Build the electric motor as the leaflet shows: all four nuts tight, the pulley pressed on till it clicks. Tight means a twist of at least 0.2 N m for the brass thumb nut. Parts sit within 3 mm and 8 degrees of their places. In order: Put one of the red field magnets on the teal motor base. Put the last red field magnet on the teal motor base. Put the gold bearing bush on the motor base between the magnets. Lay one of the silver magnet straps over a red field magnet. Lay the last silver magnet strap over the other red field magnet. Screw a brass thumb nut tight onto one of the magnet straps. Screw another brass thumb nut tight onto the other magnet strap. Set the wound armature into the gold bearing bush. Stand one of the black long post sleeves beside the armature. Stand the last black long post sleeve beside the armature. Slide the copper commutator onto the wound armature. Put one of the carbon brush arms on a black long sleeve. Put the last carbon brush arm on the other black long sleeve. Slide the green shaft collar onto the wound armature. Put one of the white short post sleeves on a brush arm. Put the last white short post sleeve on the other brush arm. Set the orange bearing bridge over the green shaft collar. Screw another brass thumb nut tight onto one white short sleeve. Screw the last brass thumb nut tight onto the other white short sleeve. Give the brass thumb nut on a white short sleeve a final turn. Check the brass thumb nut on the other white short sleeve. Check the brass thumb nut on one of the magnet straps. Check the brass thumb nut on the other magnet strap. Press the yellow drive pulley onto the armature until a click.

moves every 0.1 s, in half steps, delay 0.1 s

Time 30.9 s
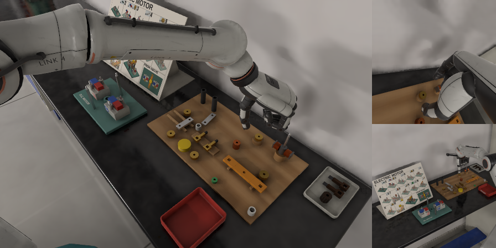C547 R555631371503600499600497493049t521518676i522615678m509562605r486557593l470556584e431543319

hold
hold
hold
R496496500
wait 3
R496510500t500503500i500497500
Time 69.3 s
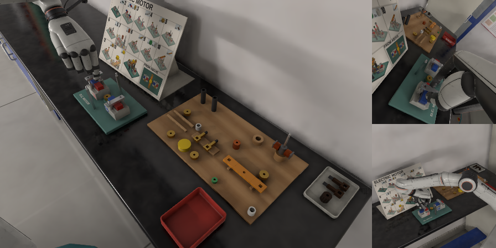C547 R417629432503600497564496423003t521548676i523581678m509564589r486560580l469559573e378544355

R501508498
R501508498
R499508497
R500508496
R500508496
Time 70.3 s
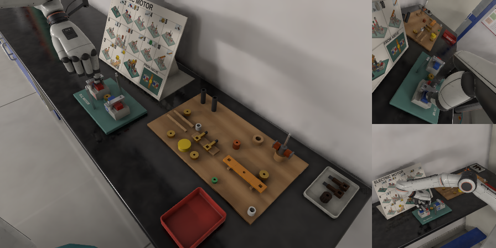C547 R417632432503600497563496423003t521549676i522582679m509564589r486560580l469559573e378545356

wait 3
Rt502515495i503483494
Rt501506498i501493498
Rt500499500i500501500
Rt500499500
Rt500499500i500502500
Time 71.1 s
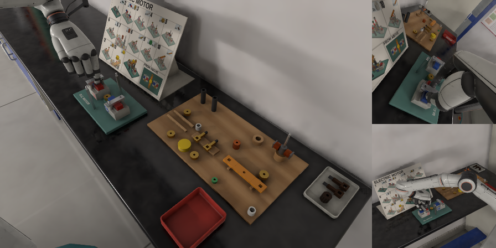C547 R417632432503600497563496423005t521547676i522583679m509564589r486560580l469559573e378545356

Rt500498500i499502500
Rt500496500i499505500m500500501r500500501l500500501
R501494498t500493500i499507499m500500503r500498506l500500504
R502478497t500492500m500498510r500498505l501497507
R503458495502498501500t500496501m500499506r500496506l501498504
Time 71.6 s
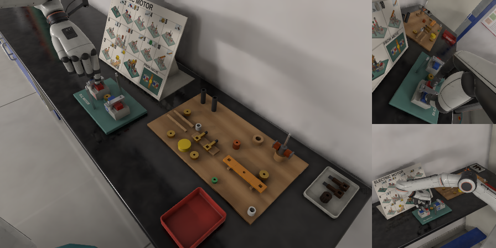C547 R417631432503600497564496423013t521542676i522589678m509564591r486559583l469559575e378545356

R513442487502496501500t501502500i500501500m500499510r500499507l501497506
R529438473500494500500i500499500m499500507l501498505
R554450456500490500500m499500508r500501505l501498504
R573464442499486502500t500501500m500500503r500500503l500500503
R591478428497482501500m500500502l500500502
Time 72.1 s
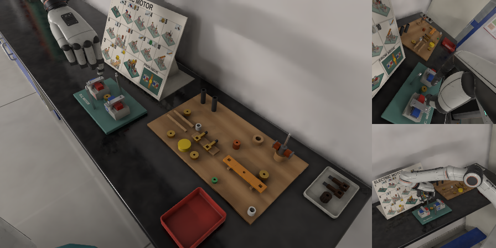C547 R426618425503600498569497427013t522542676i522591678m509562604r486557592l470555583e380537348

R596490424498478499500
R598498420501476498500
R600500417501476498500
R599502418498476499500
R600504421498476499500
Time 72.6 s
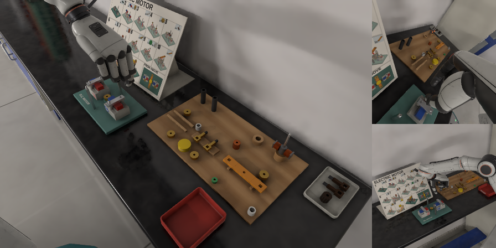C547 R452617405502600499583498444013t522542676i522591678m509561605r486557593l469555585e386523329

R600508421499478497500
R597510422499478497500
R593520424499480497500
R586530429500484496500
R566544445500488496500
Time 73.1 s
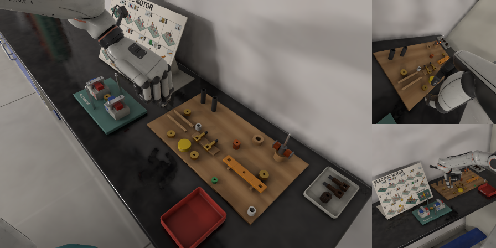C547 R478621384501600498593498462013t522542676i522591678m509561605r486557593l469555585e390517315

R545552462499492497500
R525554480499496497500
R509542494
R501524498
hold
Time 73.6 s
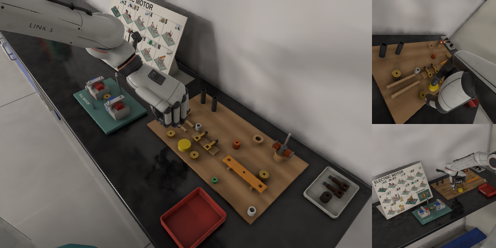C547 R487633378502600498595498467013t522542676i522591678m509561605r486557593l469555585e395518315

R498498499501500498500
hold
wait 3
R498498499
R497498501
hold
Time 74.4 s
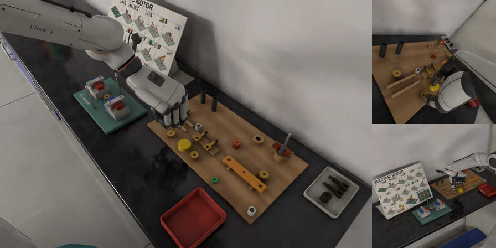C547 R487634378503600499594497467013t522542676i522591678m509561605r486557593l469555585e395518315

hold
hold
R498512496t500495500i500504500
R497528498
R498542499
R498546499i499502500
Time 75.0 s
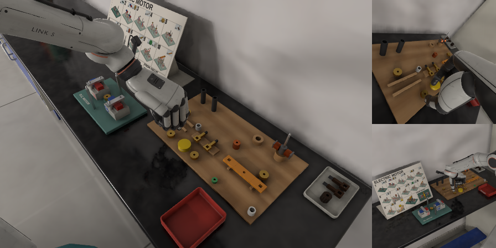C547 R486637378503600499594497467018t521539676i522594678m509562605r486557593l469555585e396519316

R498540496
R498526496
R499510497
hold
hold
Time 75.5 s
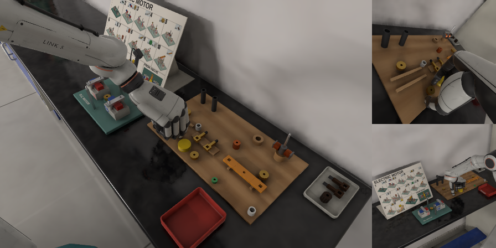C547 R486645378503600499594497467020t521538676i522595678m509562605r486557593l469555585e399521319

Rt500504500i500496500
hold
Ri500495500
Rt500504500i500495500
Rt500504500i500495500
Rt500504500i500495500
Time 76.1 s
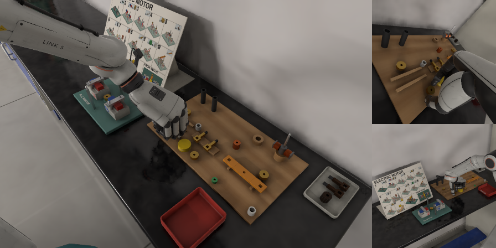C547 R486645378503600499594497467014t521540676i522590678m509562605r486557593l469555585e399521319

Rt500504500i500495500
R499502497498502499500t500505500i501495500
Rt500501500i500498500
R498498499t500508498i501493498m500500499r500500499l501501498
R498480499500498500500t501515496i502486495m500500495r500500496l501501496
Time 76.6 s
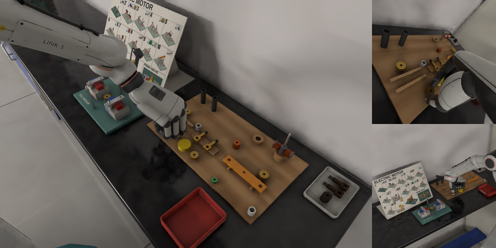C547 R486645378503600499594497467010t521543677i522586679m509562605r486557593l469555585e399521320

R494458501t502519494i503481493
R482434505m500500495r500500496l501501496
R466424512t503520494i503482494m500500496r500500496l501501496
R448426522m500500496r500500496
R430434532m500500496r500501496l500501497
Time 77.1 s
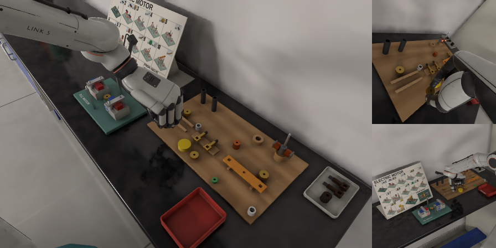C547 R483633379503600499594497467008t521544676i522583678m509562599r486557588l470557579e393518315

R412442541m500500496r499501496l500501497
R400450545m500500496r499501496l500501497
R391458549m500500496r499501496l500501497
R388466550m500500496l500501497
R397482546
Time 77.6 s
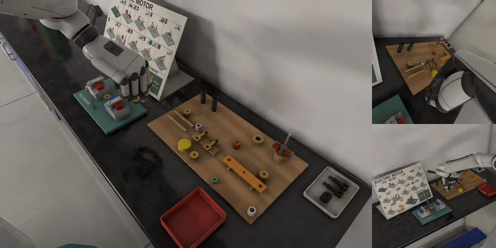C547 R459618391504600499594496467008t521544676i523584678m509562593r486558582l469559574e383514311

R408498544m500501497r500502499
R430522532
R451538521
R475546510m500501500r500502499
R491542504
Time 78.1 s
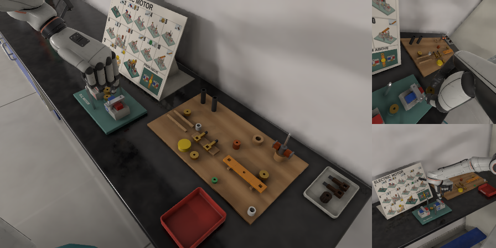C547 R438620400504600498594495467008t521544676i523584678m509563589r486560580l469559572e378515316

R498524499
hold
hold
hold
R499500497
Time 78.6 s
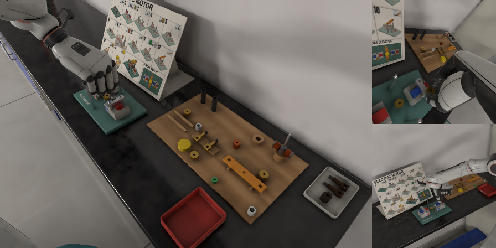C547 R436626401503600498594497467008t521544676i523584678m509564589r486561579l469559572e379516318

R502502497
R503504495
R503506495
R500506496
R499504497
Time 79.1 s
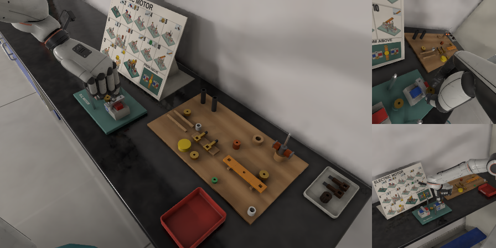C547 R437628401503600498595497468008t521544676i523584678m509564589r486561579l469559572e379516319

R499504497
R501506498t504520495
R501506498
hold
hold
R501498498
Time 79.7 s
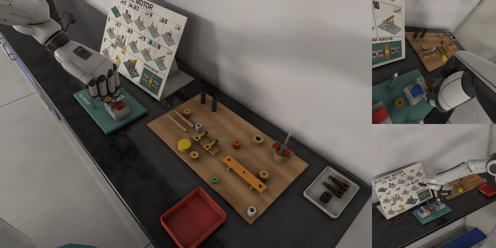C547 R436629401503600498595497468008t522544677i523584678m509564589r486561579l469559572e379517319

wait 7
Rt503519494i502483494
R501500498t502509498i501492498
R499502497t500499500i501500500
Ri500501500
R502502501t500498500i500501500
R504506517502500501500t500498500i499502500
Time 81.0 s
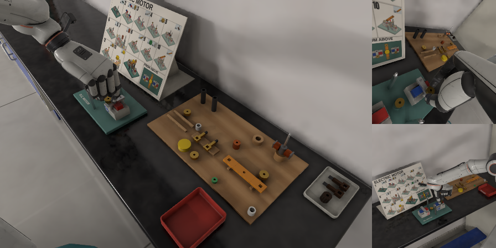C547 R436629401503600498595497467011t522543677i523585678m509564589r486561579l469559572e379517319

R503508533502500504500t500497500i499503500
R488506523i499506499m500501504r500500504l500499502
R473502502t500500499m500498509r500499506l501497508
R468498472t500501500m500495509r500495507l500498506
R476498452m499498509r500497508l501497505
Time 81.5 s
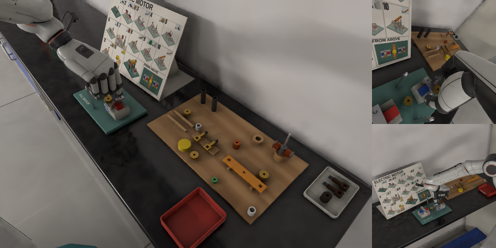C547 R434631406501600499595498467019t521540677i521596679m509564593r486561583l469558575e379518323

R496498443i500491498m499502505r499500505l501498504
R516498453i500489498m499502505r500501505l501498504
R536498478i500495500r500500503l501500503
R546498503i500499501l500500502
R539498532i500501501m500500502r500499502l500501502
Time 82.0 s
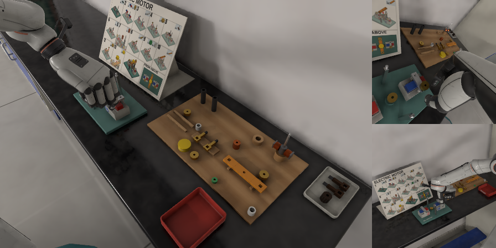C547 R436631395501600500595499468015t521541677i522590677m509562603r486558592l470554583e379515315

R524498548
R503498554t509507499
R485500545t512512499
R467500519t506509499
R456498491t500501500
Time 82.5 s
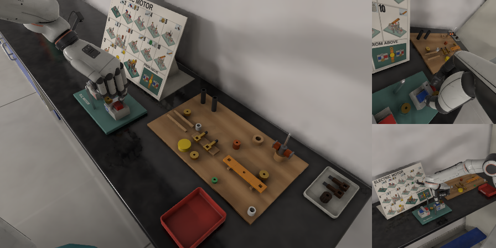C547 R439631406501600499595499467015t522541677i522592678m509562605r486557594l469555585e381519324

R461498464
R474500448t497498500
R494500442i499492498
R515498455t499499500i500490497
R536498480i500496499
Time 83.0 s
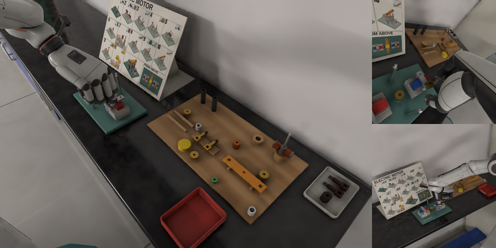C547 R432631398502600500595498468015t521542677i522593679m509562605r486557594l469555585e378515316

R546498503i500500501
R538498529i500502501
R524498548
R505498555t509506500
R485500545t512512499
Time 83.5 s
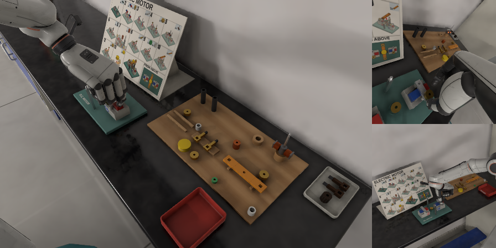C547 R440630401500600499595499468024t512532677i522591678m509562605r486557594l469555585e381517320

R465502518t506510499
R455500493t500502500
R460498465t498499500
R474498448i500495499
R494500442i500491498
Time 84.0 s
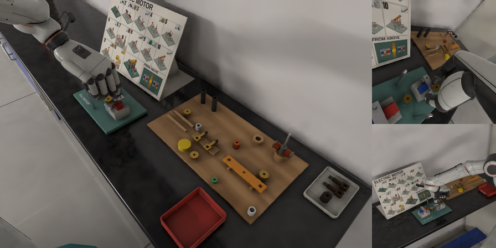C547 R433630404502600499595498468016t523543677i522599679m509562606r486557594l469555585e379518321

R516498453t499499500i500489498
R536498480i500496499
R546498506i499501500
R537498531
R525498547
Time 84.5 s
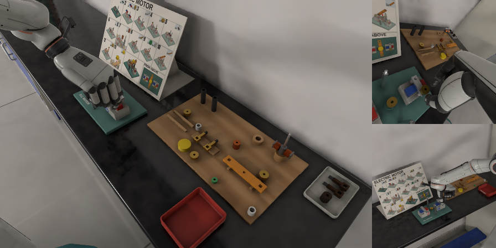C547 R438630396501600500595499468015t519540677i522590678m509562605r486557594l469555585e380515316

R503498554t510507500
R484500547t512512499
R465500518t506510498
R456500491t500501499
R460498465t498498500i500499500
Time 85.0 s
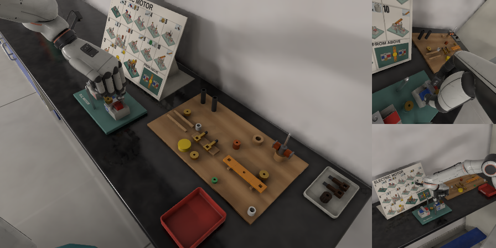C547 R437631407501600499594498467013t524543676i521593678m509562606r486557594l469555585e380519324

R474498448i501496500
R494500442i500491499
R511498453i501489498
R514498474t499500500i500496499
Ri499501499
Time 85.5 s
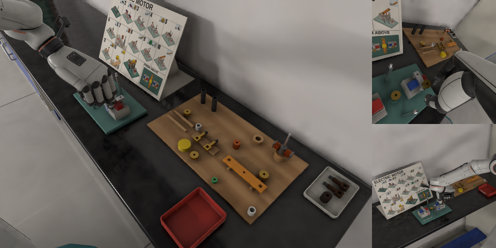C547 R433630396501600500595499468014t522541676i522590678m509562605r486557594l469555585e378515315

Ri499502500
hold
hold
hold
R502498497i500501500
hold
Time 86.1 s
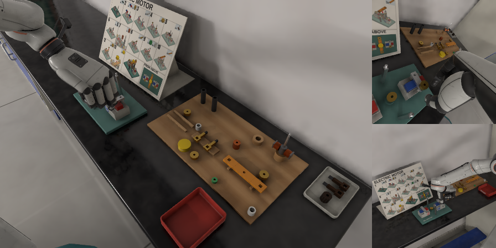C547 R434630395501600499595499467014t521541676i521591678m509562606r486557594l469555585e378515314

hold
hold
R521498504
R541498514
R539498532
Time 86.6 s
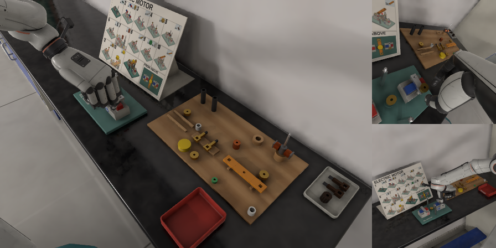C547 R437630396501600499595499468014t521541676i522591678m509562606r486557594l469555585e379515315

R522498547
R503498554t510507500
R486500548t512512499
R466500516501502498500t506509499
R456498491t500501500
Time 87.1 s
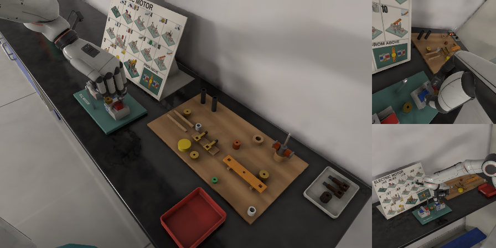C547 R438631407501600499595499467013t523542676i522591678m509562606r486557594l469555585e381519324

R460498465t498499500
R476498449
R494500442t499499500i500492499
R516498453t499499500i500490498
R537498479i500496499
